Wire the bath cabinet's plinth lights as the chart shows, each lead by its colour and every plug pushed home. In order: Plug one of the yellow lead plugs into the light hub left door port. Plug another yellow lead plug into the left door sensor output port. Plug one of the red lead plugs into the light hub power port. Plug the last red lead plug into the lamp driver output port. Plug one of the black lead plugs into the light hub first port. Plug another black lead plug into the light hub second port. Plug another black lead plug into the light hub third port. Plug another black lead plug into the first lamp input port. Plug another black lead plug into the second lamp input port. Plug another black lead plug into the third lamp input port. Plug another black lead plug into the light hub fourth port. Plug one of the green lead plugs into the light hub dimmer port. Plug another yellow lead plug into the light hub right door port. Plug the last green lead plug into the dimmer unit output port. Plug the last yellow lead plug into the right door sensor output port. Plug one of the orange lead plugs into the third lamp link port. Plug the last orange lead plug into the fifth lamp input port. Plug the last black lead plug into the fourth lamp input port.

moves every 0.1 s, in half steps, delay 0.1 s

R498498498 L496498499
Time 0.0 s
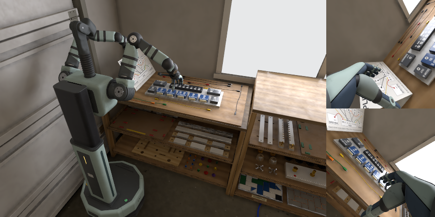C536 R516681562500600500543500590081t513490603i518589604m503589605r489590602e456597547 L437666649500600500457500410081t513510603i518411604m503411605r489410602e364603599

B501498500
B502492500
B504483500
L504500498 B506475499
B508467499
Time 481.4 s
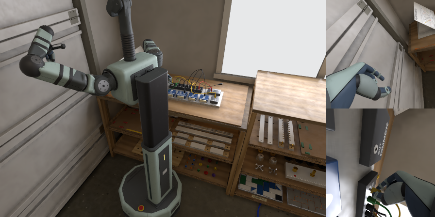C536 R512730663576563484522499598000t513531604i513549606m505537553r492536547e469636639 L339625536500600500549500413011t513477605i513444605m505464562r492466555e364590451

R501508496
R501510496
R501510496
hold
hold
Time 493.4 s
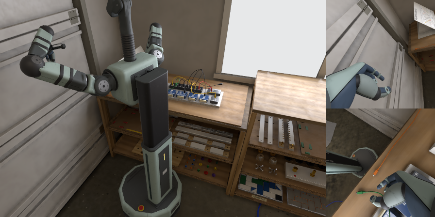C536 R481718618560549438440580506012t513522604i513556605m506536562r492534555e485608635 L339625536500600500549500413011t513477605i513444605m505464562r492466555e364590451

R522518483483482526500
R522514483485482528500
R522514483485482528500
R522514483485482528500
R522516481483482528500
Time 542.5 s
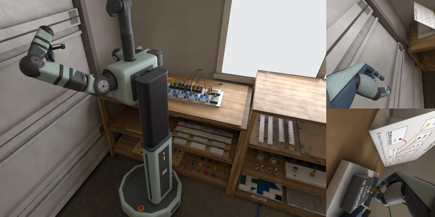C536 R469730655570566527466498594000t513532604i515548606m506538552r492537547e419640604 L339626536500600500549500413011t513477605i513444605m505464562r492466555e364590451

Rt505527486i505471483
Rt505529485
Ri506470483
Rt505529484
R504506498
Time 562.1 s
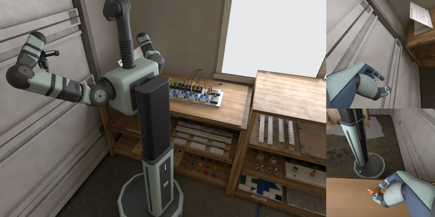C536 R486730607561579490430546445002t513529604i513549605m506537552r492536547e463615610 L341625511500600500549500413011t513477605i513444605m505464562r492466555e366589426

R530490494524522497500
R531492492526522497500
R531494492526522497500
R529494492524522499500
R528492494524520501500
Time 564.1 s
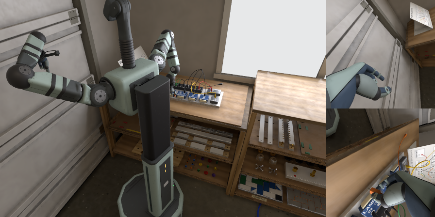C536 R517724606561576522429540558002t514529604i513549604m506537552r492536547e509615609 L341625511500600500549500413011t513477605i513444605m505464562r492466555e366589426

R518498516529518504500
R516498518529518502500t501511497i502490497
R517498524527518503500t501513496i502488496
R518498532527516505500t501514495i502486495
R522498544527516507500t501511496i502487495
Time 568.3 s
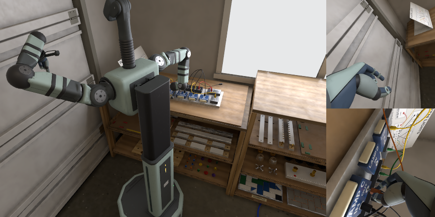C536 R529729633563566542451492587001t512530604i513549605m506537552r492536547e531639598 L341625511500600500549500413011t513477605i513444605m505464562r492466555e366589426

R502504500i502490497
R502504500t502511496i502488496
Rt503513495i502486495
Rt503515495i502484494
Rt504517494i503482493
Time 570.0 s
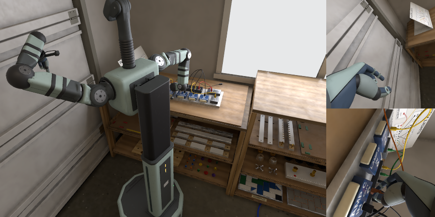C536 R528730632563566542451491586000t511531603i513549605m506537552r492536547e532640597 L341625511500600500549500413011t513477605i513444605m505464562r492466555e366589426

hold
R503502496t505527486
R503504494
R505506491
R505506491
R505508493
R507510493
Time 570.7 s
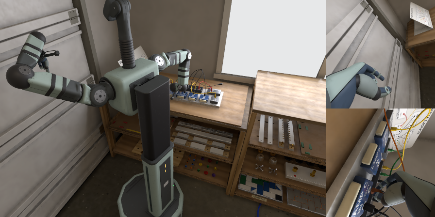C536 R528730632562565543451491586000t511532603i513550605m506537552r492536547e533641596 L340625511500600500549500413011t513477605i513444605m505464562r492466555e366589426

hold
hold
hold
R505510495
R505512495
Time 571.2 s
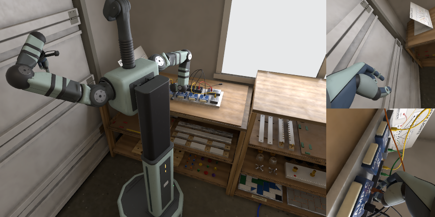C536 R528731632562565543450491586000t511532603i513550605m506537552r492536547e533642596 L340626511500600500549500413011t513477605i513444605m505464562r492466555e366589426

R507512493
R507512493
R505512491
R505512489
R507512489
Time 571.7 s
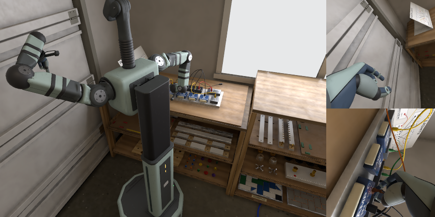C536 R528732632562565543450490586000t510533603i513551606m506537552r492536547e534644595 L340626511500600500549500413011t513477605i513444605m505464562r492466555e366589426

Rt506526487i506469483
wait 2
R503506492
R501502494
R499500496
R498498496
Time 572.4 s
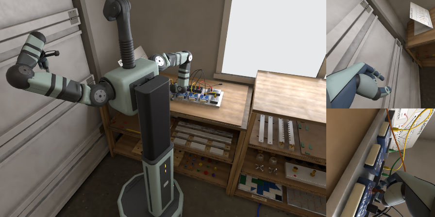C536 R528732632562565543451491586000t510533603i513551606m506537552r492536547e534644595 L341625511500600500549500413011t513477605i513444605m505464562r492466555e366589426

hold
hold
Ri506469484
Rt505518492i504477489m500500503r500500501
Rt503503499i501493497m499500506r500498505
Rt503491501i500504499m500498507r500498507
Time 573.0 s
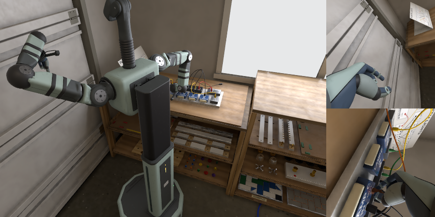C536 R528732632563565542451491587000t510533603i513550606m506537553r492536547e533643595 L341625512500600500549500413011t513477605i513444605m505464562r492466555e366589426

Rt503490501i500506500m500499507r500500506
R499498496t502489501i499506500r500500504
Rt500495501
Ri500501500
Rt500501500i500499500
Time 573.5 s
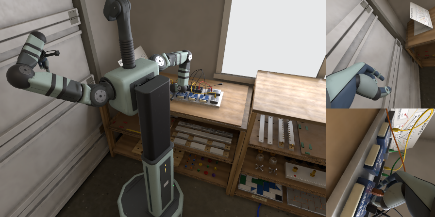C536 R528732631563566542451492587012t513522605i513557605m506536562r492534555e533643596 L341625511500600500549500413011t513477605i513444605m505464562r492466555e366589426

hold
R500498498
R491490495
R485482490
R486484488
R490488487498502500500
R490492487
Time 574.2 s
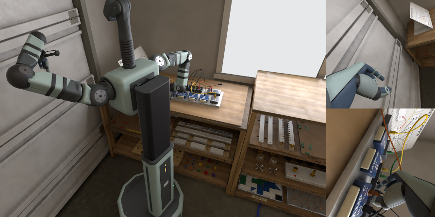C536 R525729630563566542451492587011t513522604i512556605m506536562r492534555e533643596 L341625511500600500549500413011t513477605i513444605m505464562r492466555e366589426

R486496486496500502500
R486498486e513506488
R493490489498502502500e522504479
R493484475495508505500e525496477
R481480460489512509500e522490483
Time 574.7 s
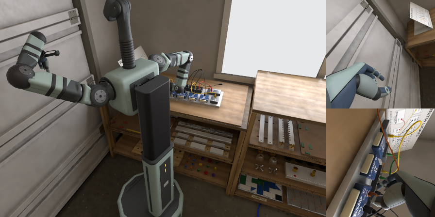C536 R522728626562568539452494588011t513522604i512556605m506536562r492534555e535643594 L341626511500600500549500413011t513477605i513444605m505464562r492466555e366589426

R476482455485514512500e513486490
R474484455483514512500e515486488
R475484461486510516500e532478468
R480484468490508519500
R480480472493508521500
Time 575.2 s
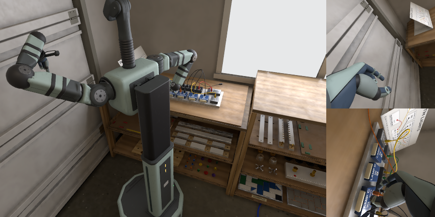C536 R516724615556580522463500593011t513522604i512556605m506536562r492534555e541639588 L340626511500600500549500413011t513477605i513444605m505464562r492466555e366589426

R476480473493508525500
R475480477493506525500
R476480483493506523500
R478482487493506521500
R482484488492506519500
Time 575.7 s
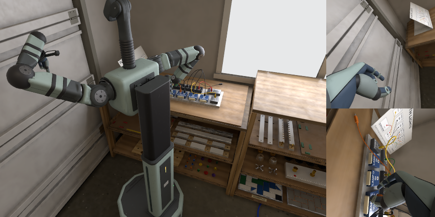C536 R509719609540591514469499595011t513522604i512556605m506536562r492534555e550628575 L341625511500600500549500413011t513477605i513444605m505464562r492466555e366589426

R485486492492506517500
R489490495494504513500
R493494495
R498498496
hold
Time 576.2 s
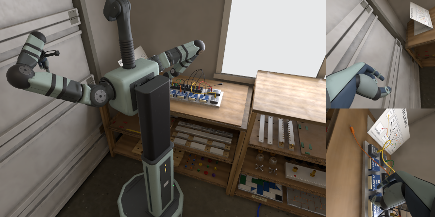C536 R505717608530595508472500596011t513522604i512556605m506536562r492534555e550619573 L341625511500600500549500413011t513477605i513444605m505464562r492466555e366589426

hold
R490500499499502506500
R478502499498502512500
R464500501496502519500
R456498504495504523500
R448502507493504527500
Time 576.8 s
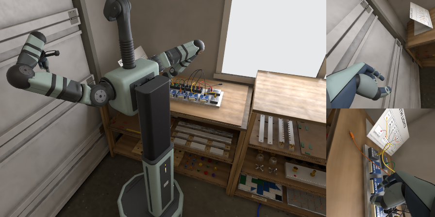C536 R500717608522597506474500596011t513522604i512556605m506536562r492534555e549619574 L341625511500600500549500413011t513477605i513444605m505464562r492466555e366589426

R447506509494504529500
R445504509494504531500
R443502511494504531500
R445502513494504531500
R450502516494504531500
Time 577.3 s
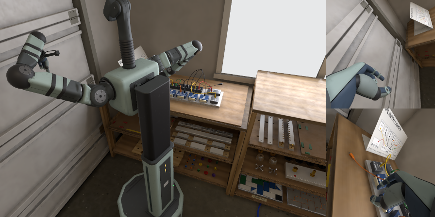C536 R485718611495600500478499597011t513522604i512556605m506536562r492534555e547622580 L341625511500600500549500413011t513477605i513444605m505464562r492466555e366589426

R450504518494504531500
R448508521494504529500
R448510521496504529500
R448512523494504531500
R449514525494504531500
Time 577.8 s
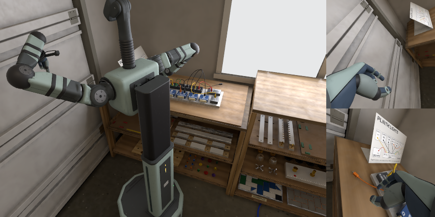C536 R470720616468595495482499598011t513522604i512556605m506536562r492534555e543628586 L341625511500600500549500413011t513477605i513444605m505464562r492466555e366589426

R449516527494504531500
R449520527494504529500
R453524526496504529500
R457530526497504525500
R465536525496502519500
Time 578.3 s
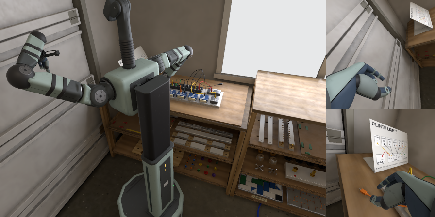C536 R455725624443582492485500599011t513522604i512556605m506536562r492534555e533636596 L341625511500600500549500413011t513477605i513444605m505464562r492466555e366589426

R472534520498502514500
R480528515499502510500
R491516507
R498506502500500502500
hold
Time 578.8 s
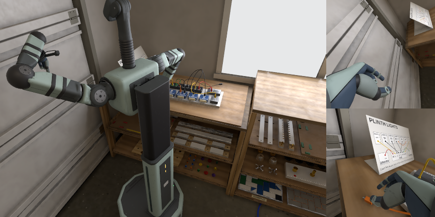C536 R448733629434574491487500599011t513522604i512556605m506536562r492534555e522643604 L341625512500600500549500413011t513477605i513444605m505464562r492466555e366589426

R502498498
hold
R499506496
R497516494500500498500
R493526493
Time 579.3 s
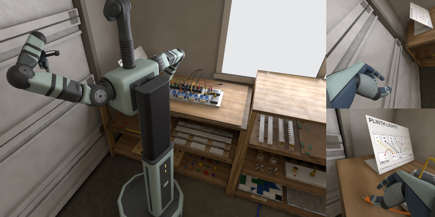C536 R448734629434574491487500599011t513522604i512556605m506536562r492534555e521644605 L341625511500600500549500413011t513477605i513444605m505464562r492466555e366589426

R489532493502500498500
R487536494
R487534494500500498500
R489528495e480524503
R492520497
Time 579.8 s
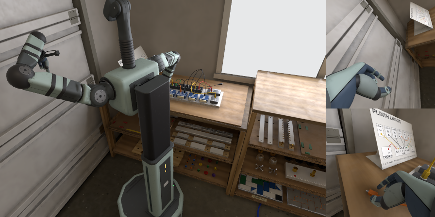C536 R445742628435575491487500599011t513522604i512556605m506536562r492534555e514649607 L341625511500600500549500413011t513477605i513444605m505464562r492466555e366589426

R498510496
R498502498
hold
hold
R500502500t499501500i500498500
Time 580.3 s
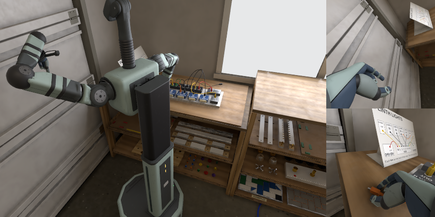C536 R444745628435575491487500599011t513523604i513556605m506536562r492534555e512652607 L341625511500600500549500413011t513477605i513444605m505464562r492466555e366589426

Rt499504500i500495500
R500502500t499505500
Ri500495500
Rt499505500i500494500
Rt499505500i501494500
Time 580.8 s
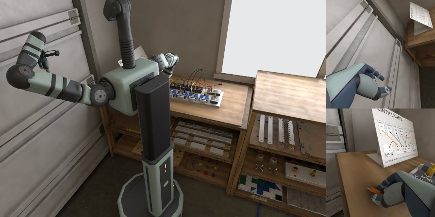C536 R443745628435575491487500599005t513526605i513552606m506536562r492534555e512652607 L341625511500600500549500413011t513477605i513444605m505464562r492466555e366589426

Rt499505500i501493500
Rt500504499i501494499
Rt500512496i502487495m500500499r500500499
Rt501519492i503480490m500500497r500500497
Rt502522490i504479489
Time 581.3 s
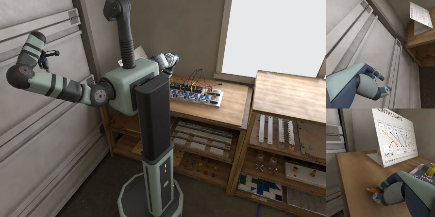C536 R443745628435575491487500599001t514528605i514548606m506536561r492534555e512652607 L341625511500600500549500413011t513477605i513444605m505464562r492466555e366589426

Rt501523491i503478490m500500497
Rt501522491m500500497r500500498
Rr500500498
hold
Rt502522491m500500497r500500498
R504492498503498496500
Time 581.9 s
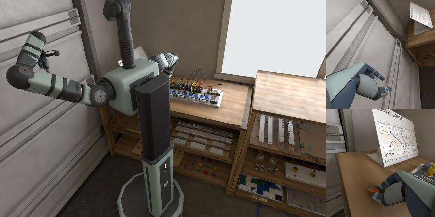C536 R443745628435575491487500599000t513529604i513548606m506536557r492534551e512652607 L341625511500600500549500413011t513477605i513444605m505464562r492466555e366589426

R503480494505496489500
R505466491508496485500t502517494i503482493m500501498r500501498
R509456491510494481500t501511497i502488496
R511458491511492476500i501489496
R513466492513492472500m500501499r500501499
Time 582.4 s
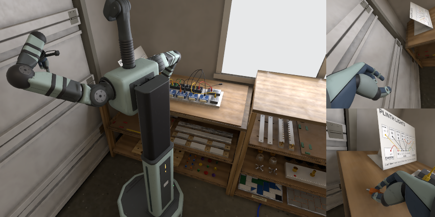C536 R445739627444582493483497599001t513529605i516548606m506537553r492535548e517646606 L341625512500600500549500413011t513477605i513444605m505464562r492466555e366589426

R515474492515492472500
R517476492515492472500
R521478491513492472500
R523480491513492472500
R523482491513492474500t503511496
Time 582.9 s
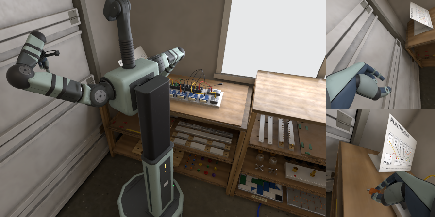C536 R450732625467594501475491596002t513529605i514548606m506538552r492536547e523641604 L341625511500600500549500413011t513477605i513444605m505464562r492466555e366589426

R523482493515492472500
R523484493513492472500
R523486491513492472500
R525488491515492472500
R523490493515492472500
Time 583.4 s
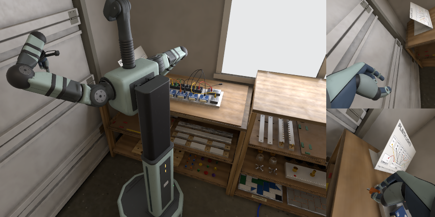C536 R457728624492599511464487593002t514529605i514548606m506538552r492536547e527639602 L341625511500600500549500413011t513477605i513444605m505464562r492466555e366589426

R524492495513494472500
R524492495513494472500
R525494493513492472500
R525496493515492474500
R522496495513492478500
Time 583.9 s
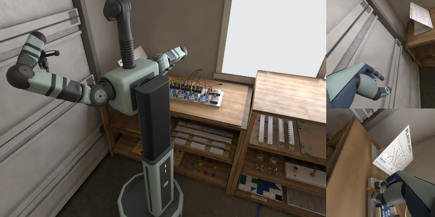C536 R464726623516596523455487588002t514529605i514548606m506538552r492536547e526639602 L341625511500600500549500413011t513477605i513444605m505464562r492466555e366589426

R518496496510494481500t501512496i502488495
R514498496508496485500t501511497i502489496e464518519
R513500494506496487500e438520532 Le500502502
R517504492506496485500t501512496i501488495e399512547
R518498500508496485500t501514495i501485494e371494551
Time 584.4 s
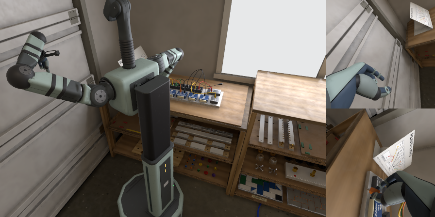C536 R469726622530590531448488584002t514529605i514548606m506538552r492536547e518643606 L341625511500600500549500413011t513477605i513444605m505464562r492466555e366589426

R519496504508496485500t501516494i502483493e366474541
R519492508510498485500t502519493i504481492
R526492511514496480500t502521492i504479491e387464516
R530494510515494476500t502522491i504478490
R530496510515492472500t502519493i504481492e447488499
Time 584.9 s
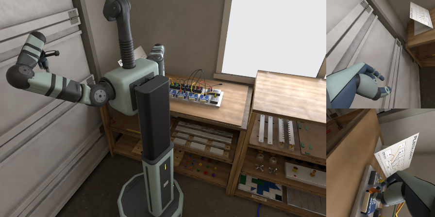C536 R474725624542582539443490581001t514530605i513548606m506538552r492536547e486636615 L340625511500600500549500413011t513477605i513444605m505464562r492466555e366589426

R528498511513492472500t501516494i503483493e482496500
R526498517511496476500t500510497i502489496
R525500523508496483500
R527500535
R526502547
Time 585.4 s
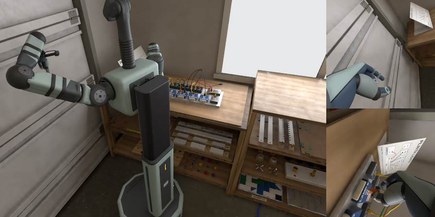C536 R482724630556565551436496577002t514529605i513548606m506538552r492536547e485635615 L340625511500600500549500413011t513477605i513444605m505464562r492466555e366589426

R527500553t501512496i502488496
R529496555t500512496i502487496
R523498554t500514495i502485494
R514504549t500516494i503483493
R506510531t501519493i504480492
